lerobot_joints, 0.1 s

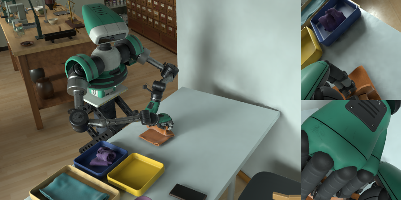R joints 52 43 -59 98 99 -51 -54, 471 -24 67, 3 31 -95, 9 95 31, 3, tips 16 43 122, 22 62 127, 4 61 127, -13 52 122, -27 54 109. L joints 60 28 -67 109 70 -78 -25, 381 -32 77, 2 17 -99, 10 98 17, 0, tips 17 -44 122, 22 -57 125, 4 -59 125, -13 -52 122, -28 -54 109. Torso joints 229. Base. Camera 1377 -1274 1075, -55 69 -47, 80 60 -6
{"right_j1.pos": 51.8, "right_j2.pos": 42.9, "right_j3.pos": -58.7, "right_j4.pos": 97.8, "right_j5.pos": 99.3, "right_j6.pos": -50.6, "right_j7.pos": -54.1, "right_grip.pos": 3, "right_thumb_x.pos": 16.2, "right_thumb_y.pos": 43.4, "right_thumb_z.pos": 122.1, "right_index_x.pos": 21.6, "right_index_y.pos": 61.8, "right_index_z.pos": 126.7, "right_middle_x.pos": 3.9, "right_middle_y.pos": 60.8, "right_middle_z.pos": 126.8, "right_ring_x.pos": -12.9, "right_ring_y.pos": 51.8, "right_ring_z.pos": 121.6, "right_little_x.pos": -27.3, "right_little_y.pos": 53.8, "right_little_z.pos": 109.1, "left_j1.pos": 60.1, "left_j2.pos": 27.7, "left_j3.pos": -67.0, "left_j4.pos": 108.9, "left_j5.pos": 70.2, "left_j6.pos": -77.9, "left_j7.pos": -25.0, "left_grip.pos": 0, "left_thumb_x.pos": 16.9, "left_thumb_y.pos": -43.6, "left_thumb_z.pos": 121.8, "left_index_x.pos": 21.7, "left_index_y.pos": -57.2, "left_index_z.pos": 124.9, "left_middle_x.pos": 4.4, "left_middle_y.pos": -59.0, "left_middle_z.pos": 125.4, "left_ring_x.pos": -13.0, "left_ring_y.pos": -52.1, "left_ring_z.pos": 122.2, "left_little_x.pos": -27.5, "left_little_y.pos": -53.9, "left_little_z.pos": 109.5, "t1.pos": 229.3, "forward.pos": 0.0, "left.pos": 0.0, "turn_left.pos": 0.0}

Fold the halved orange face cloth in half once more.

{"right_j1.pos": 51.0, "right_j2.pos": 44.0, "right_j3.pos": -58.0, "right_j4.pos": 98.1, "right_j5.pos": 100.3, "right_j6.pos": -50.8, "right_j7.pos": -55.5, "right_grip.pos": 0, "right_thumb_x.pos": 18.5, "right_thumb_y.pos": 63.4, "right_thumb_z.pos": 112.0, "right_index_x.pos": 19.8, "right_index_y.pos": 42.0, "right_index_z.pos": 119.0, "right_middle_x.pos": 4.6, "right_middle_y.pos": 49.4, "right_middle_z.pos": 121.2, "right_ring_x.pos": -12.9, "right_ring_y.pos": 51.7, "right_ring_z.pos": 121.6, "right_little_x.pos": -27.3, "right_little_y.pos": 53.7, "right_little_z.pos": 109.1, "left_j1.pos": 60.0, "left_j2.pos": 26.3, "left_j3.pos": -67.2, "left_j4.pos": 107.7, "left_j5.pos": 69.9, "left_j6.pos": -77.2, "left_j7.pos": -25.0, "left_grip.pos": 0, "left_thumb_x.pos": 18.5, "left_thumb_y.pos": -63.3, "left_thumb_z.pos": 112.0, "left_index_x.pos": 20.0, "left_index_y.pos": -43.7, "left_index_z.pos": 119.3, "left_middle_x.pos": 4.7, "left_middle_y.pos": -50.1, "left_middle_z.pos": 121.4, "left_ring_x.pos": -13.0, "left_ring_y.pos": -52.8, "left_ring_z.pos": 122.0, "left_little_x.pos": -27.5, "left_little_y.pos": -53.8, "left_little_z.pos": 109.5, "t1.pos": 229.3, "forward.pos": 0.2, "left.pos": 0.0, "turn_left.pos": 0.0}
